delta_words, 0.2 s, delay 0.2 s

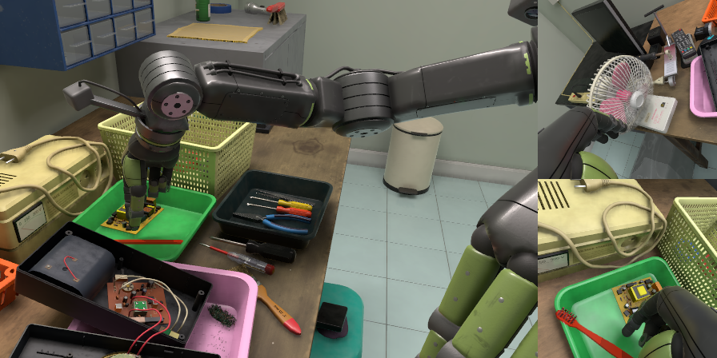R -187 369 559, -11 94 -31, -38 25 89, 17, tips 15 24 124, 15 69 126, 6 43 75, -10 40 66, -21 39 59. L 135 193 171, 0 100 0, 85 0 53, 96, tips 15 12 123, 21 -106 124, 4 -106 125, -13 -107 122, -28 -104 102. Camera 437, 2 47 88, 100 -4 0

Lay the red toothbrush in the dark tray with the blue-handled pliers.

R left 2 down 11 near 1 open 1t500500500i500500500m500500500l500500500 L right 0 tipaway 0
